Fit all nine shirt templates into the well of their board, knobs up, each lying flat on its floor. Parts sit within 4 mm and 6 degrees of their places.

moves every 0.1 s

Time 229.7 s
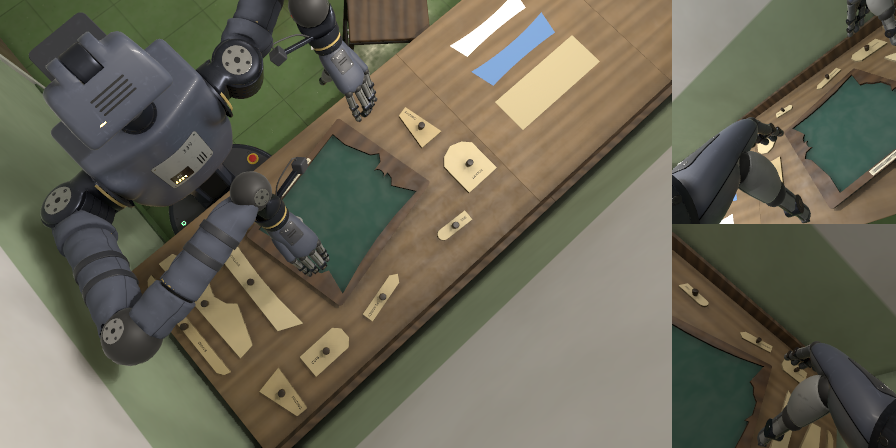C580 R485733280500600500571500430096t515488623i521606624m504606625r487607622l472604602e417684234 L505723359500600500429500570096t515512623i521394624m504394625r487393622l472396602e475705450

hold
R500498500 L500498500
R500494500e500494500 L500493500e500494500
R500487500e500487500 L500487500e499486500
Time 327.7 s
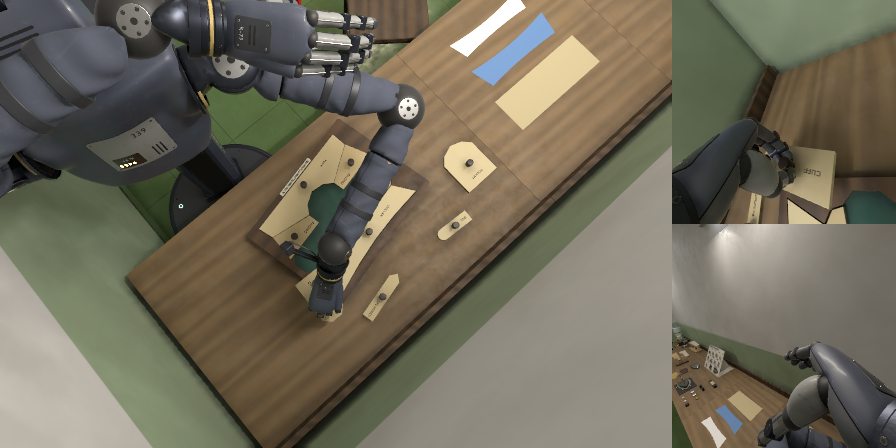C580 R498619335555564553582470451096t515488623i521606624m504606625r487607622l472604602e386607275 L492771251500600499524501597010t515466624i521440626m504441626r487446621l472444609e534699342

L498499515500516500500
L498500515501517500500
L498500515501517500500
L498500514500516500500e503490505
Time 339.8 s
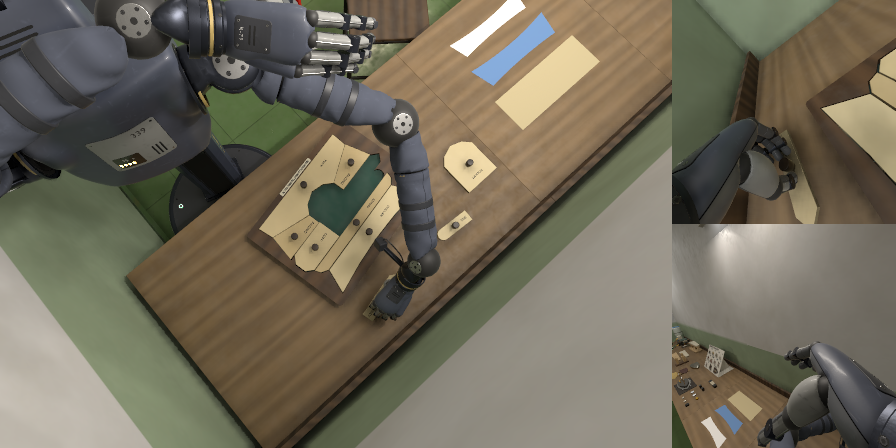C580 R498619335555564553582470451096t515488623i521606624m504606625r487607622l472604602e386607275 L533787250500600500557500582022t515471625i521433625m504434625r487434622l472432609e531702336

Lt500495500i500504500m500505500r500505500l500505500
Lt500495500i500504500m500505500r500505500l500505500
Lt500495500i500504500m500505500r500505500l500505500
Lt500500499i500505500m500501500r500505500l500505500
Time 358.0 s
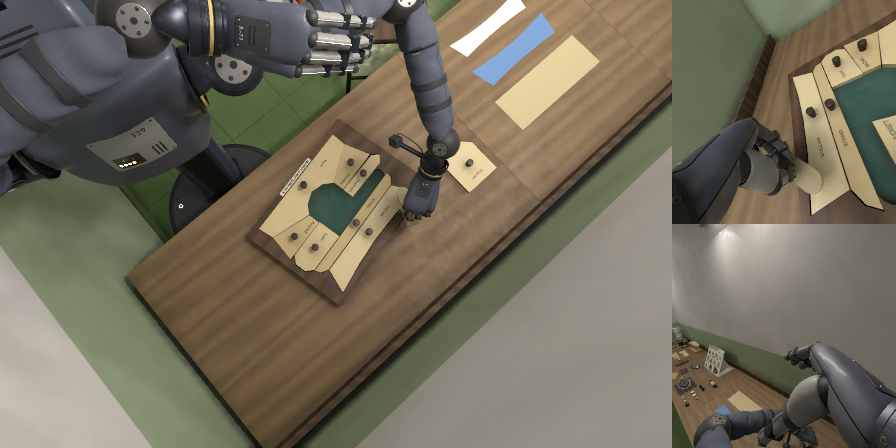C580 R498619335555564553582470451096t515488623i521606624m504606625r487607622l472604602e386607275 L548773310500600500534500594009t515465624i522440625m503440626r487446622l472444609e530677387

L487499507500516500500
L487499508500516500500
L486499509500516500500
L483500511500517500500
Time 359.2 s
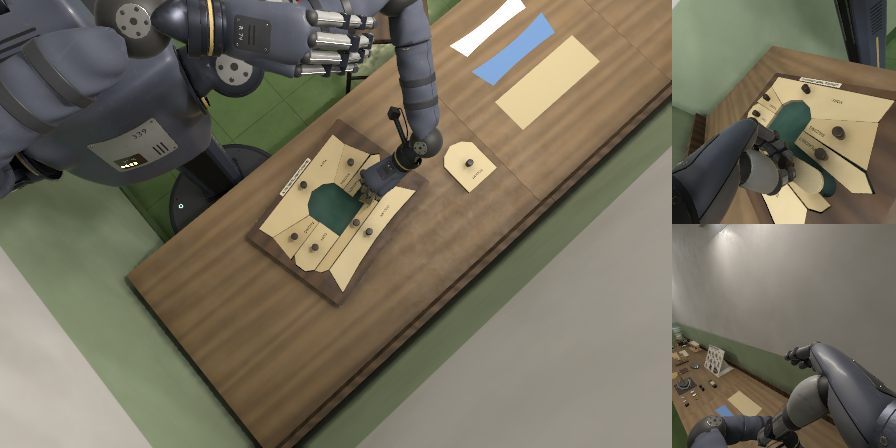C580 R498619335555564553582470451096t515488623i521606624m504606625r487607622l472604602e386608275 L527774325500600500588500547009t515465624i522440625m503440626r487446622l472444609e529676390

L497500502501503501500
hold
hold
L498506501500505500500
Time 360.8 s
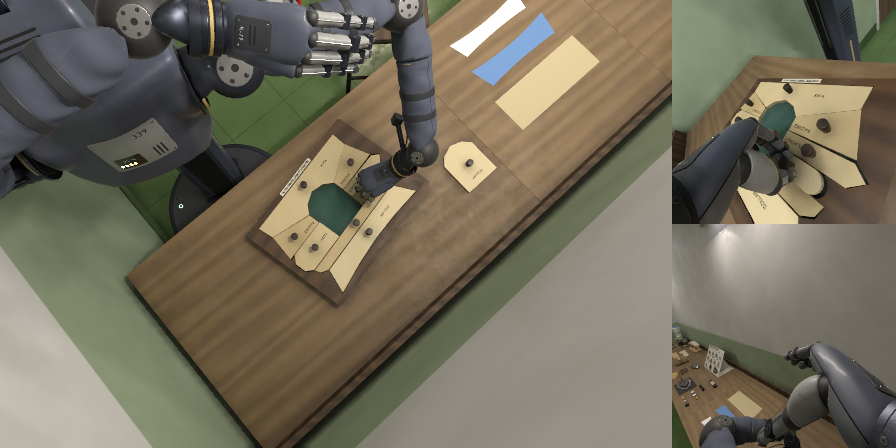C580 R498619335555564553582470451096t515488623i521606624m504606625r487607622l472604602e386608275 L525782326499600500594500535010t515465624i522440625m505440626r487446622l472444609e531681385

hold
L500501500500502500500
hold
hold
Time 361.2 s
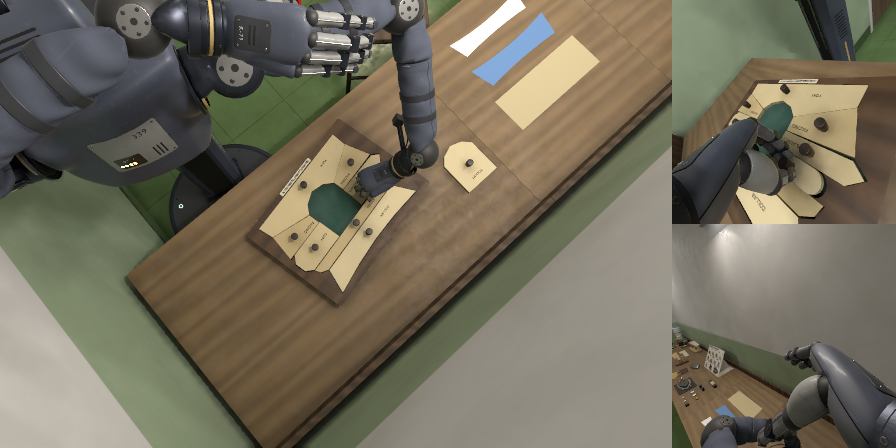C580 R498619335555564553582470451096t515488623i521606624m504606625r487607622l472604602e386608275 L525782326499600500595500532010t515465624i522440625m505440626r487446622l472444609e531681384

hold
L500500500500499500500
L500500500499498500500
L500501500
L500502500
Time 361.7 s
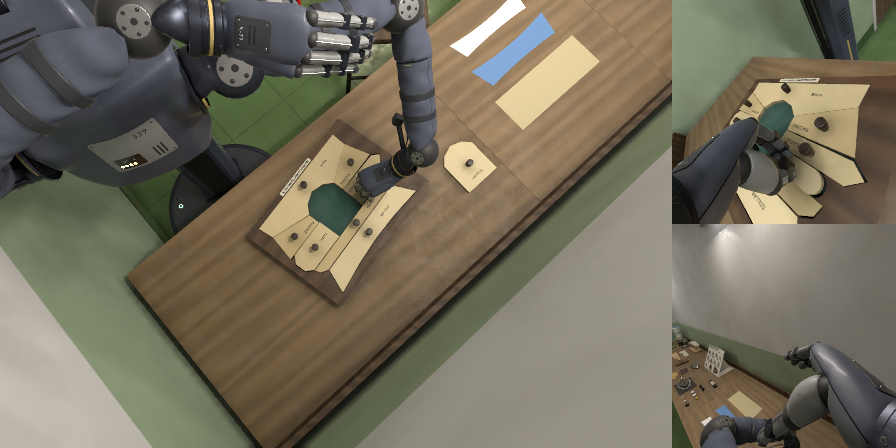C580 R498619335555564553582470451096t515488623i521606624m504606625r487607622l472604602e386608275 L526783326499600499594501533010t515465624i522440625m505440626r487446622l472444609e531681385

L500503500
L500503500
L499503500
L499503501
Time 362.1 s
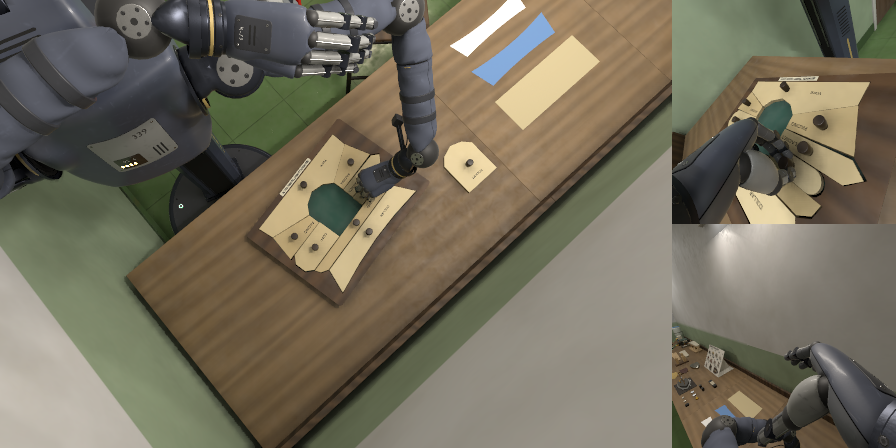C580 R498619335555564553582470451096t515488623i521606624m504606625r487607622l472604602e386608275 L526784326499600499594501533010t515465624i522440625m505440626r487446622l472444609e531682384

L500502501
L501502502
hold
Lt501483494
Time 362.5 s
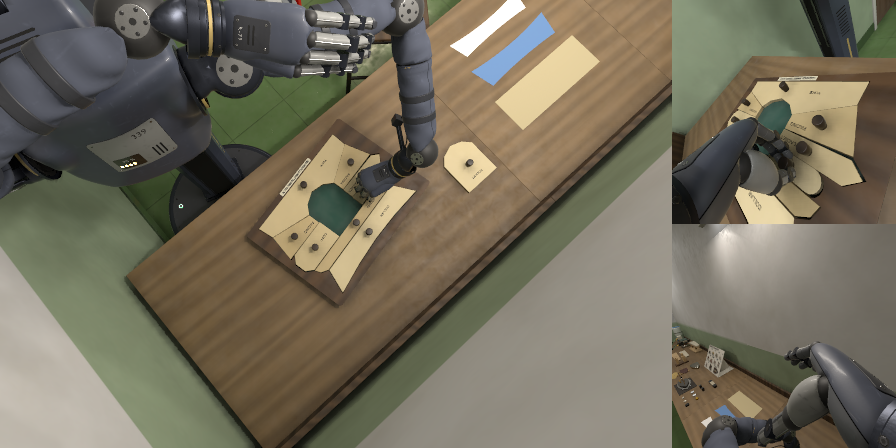C580 R498619335555564553582470451096t515488623i521606624m504606625r487607622l472604602e386608275 L525784327499600499594501533010t515465624i522441625m505440626r487446622l472444609e531682384

hold
hold
L502502502
L503502503
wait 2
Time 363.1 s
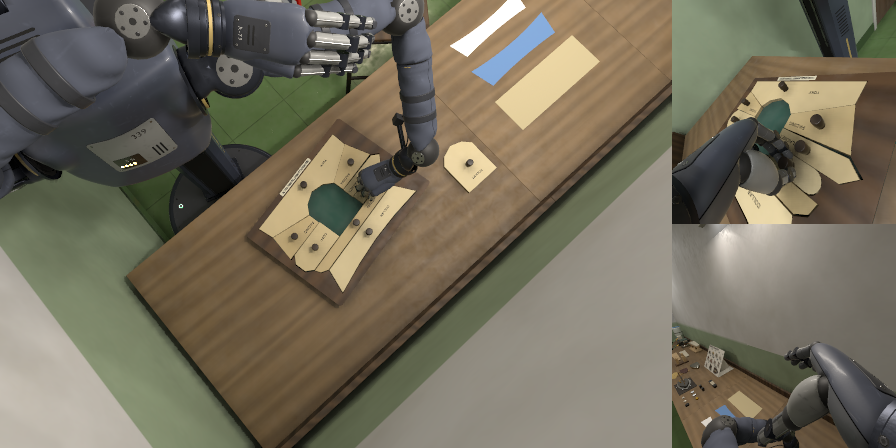C580 R498619335555564553582470451096t515488623i521606624m504606625r487607622l472604602e386608275 L526784327499600499594501533010t515465624i522441625m504440626r487446622l472444609e531682384

hold
Lt501491497i499505498m500505498
Lt500501500i500501500m500501500
Lt500501500i500498500m500498500r500498500l500498500
Lt500502500i500497500m500497500r500497500l500497500
Lt500503500i500496500m500496500r500495500l500495500
Lt500508500i500492500m500493500r500489500l499490500
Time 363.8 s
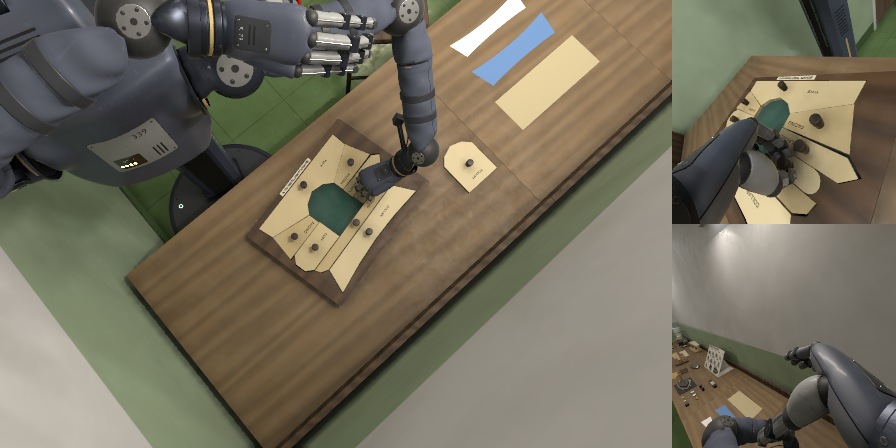C580 R498619335555564553582470451096t515488623i521606624m504606625r487607622l472604602e386608275 L526785327499600499594501533015t515467624i522437625m504437626r487444622l472441609e531682384

L500500500500499500500t500512500i500491500m500490499r500485500l500488500
Lt500512499i499495500m500492499r500488500l501489500
Lt500509499i499498500m500498499
Lt500503500m500501500
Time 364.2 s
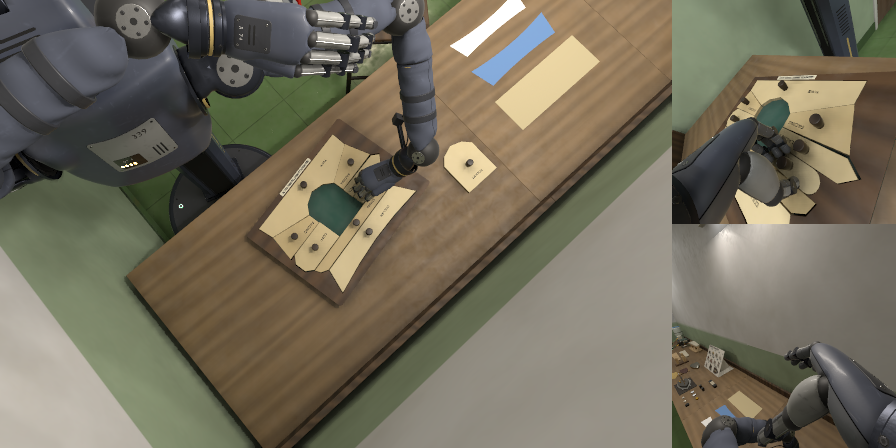C580 R498619335555564553582470451096t515488623i521606624m504606625r487607622l472604602e386608275 L526785327499600499594501534036t515480624i521430625m504428625r487429622l472428609e531682384

L500500500t500498500
Lt500496501
hold
Lt500497500
hold
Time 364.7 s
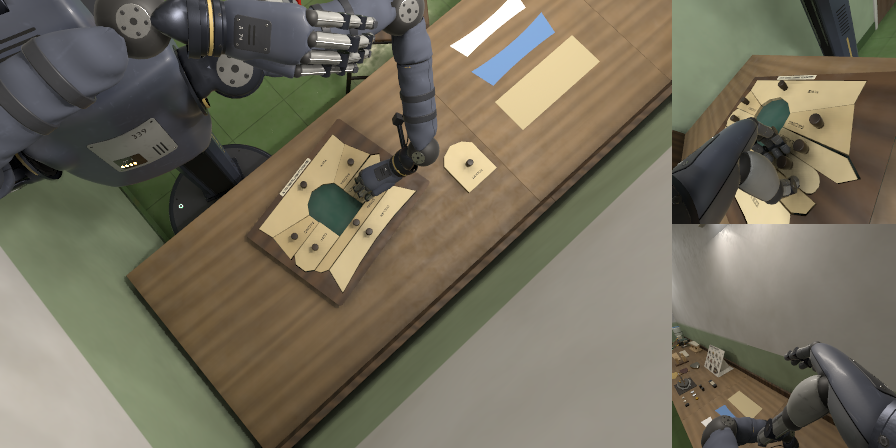C580 R498619335555564553582470451096t515488623i521606624m504606625r487607622l472604602e386608275 L526785328499600499594501534032t515477624i521430625m504429625r487429622l473427609e531682384

L500500500
L500497500t499499500
L500492500
L500483500
L500473500t500501500
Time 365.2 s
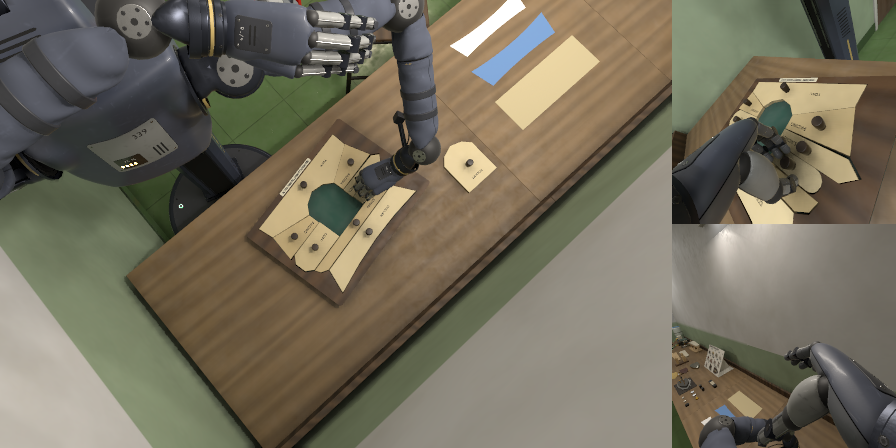C580 R498619335555564553582470451096t515488623i521606624m504606625r487607622l472604602e386608275 L526781328499600499594501534031t515476624i521430625m504429625r487429622l473427609e531680386

L503474500500495500500
L507485502501488500500i500499500l500499500
L515494504500483500500
L523497506500481500500t500501500m500499500
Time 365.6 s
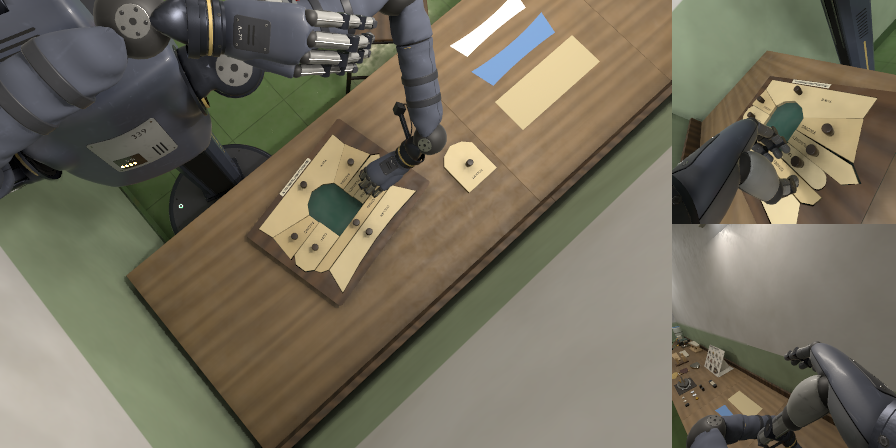C580 R498619335555564553582470451096t515488623i521606624m504606625r487607622l472604602e386608275 L530774328500600500588500548032t515477624i521429625m504429625r487429622l473427609e528675391

L531498508500481500500
L537499509500481500500r500499500l500499500
L540499509500481500500
L541499509500481500500i500499500
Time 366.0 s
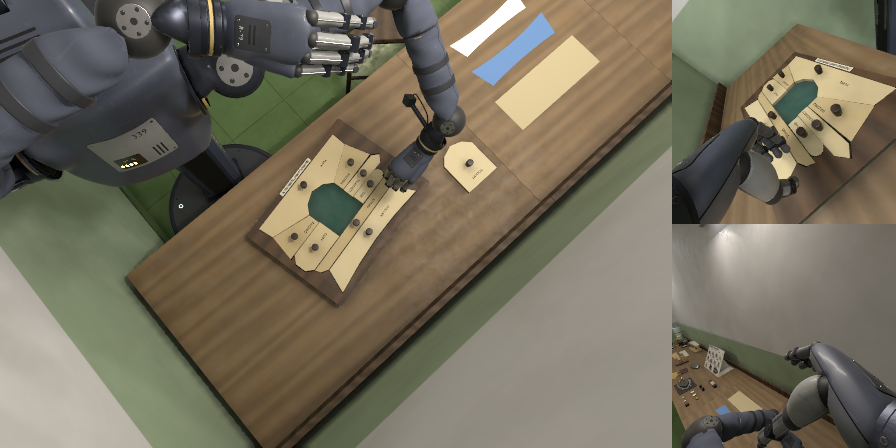C580 R498619335555564553582470451096t515488623i521606624m504606625r487607622l472604602e386608275 L545773332499600500571501571034t515478624i521429625m504429625r487428622l473426609e528674392

L540500509500481499500
L539500508501481499500t500501500m500499500r500499500
L539500509501482500500
L541498509500482500500l500499500
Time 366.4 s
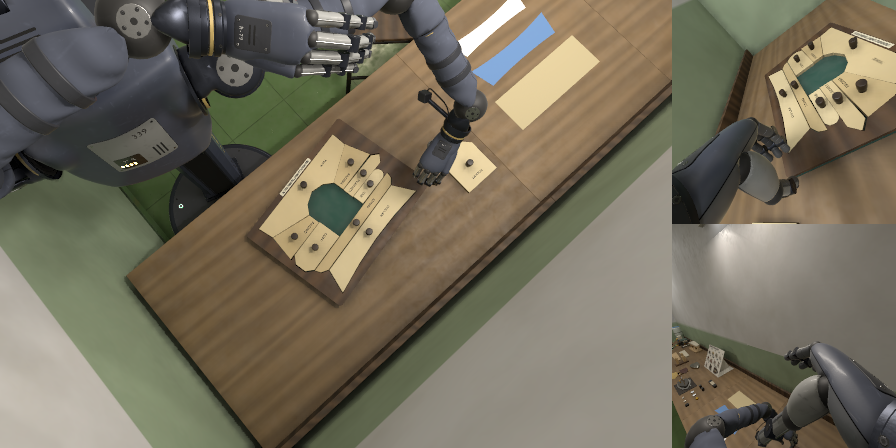C580 R498619335555564553582470451096t515488623i521606624m504606625r487607622l472604602e386608275 L562773335499600500548500588035t514478624i521428625m504428625r487427622l473426609e529676390

L544499509500481499500
L545500509500482499500t501501500i500499500
L537501508500485499500
L524501506500490499500
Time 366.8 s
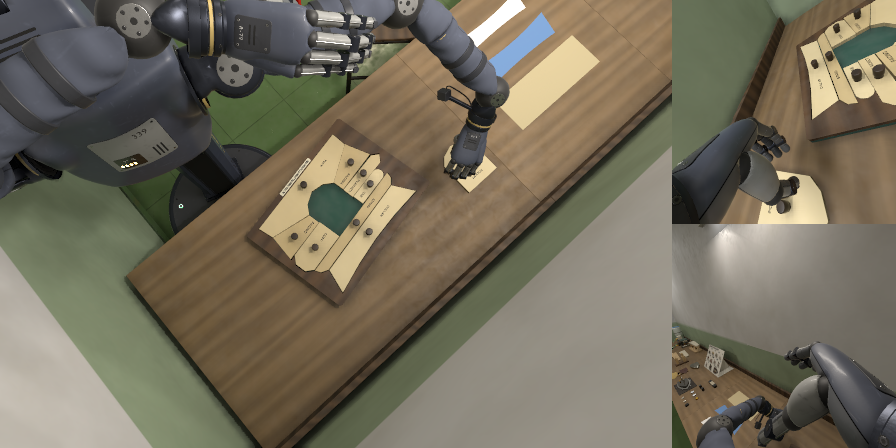C580 R498619335555564553582470451096t515488623i521606624m504606625r487607622l472604602e386608275 L581773339499600500524500597036t515479624i521427625m504428625r487427622l473425609e531680386

L516500503500493499500
L513499503501494500500
L513500503501494500500
L514501503500493500500m500499500r500499500l500499500
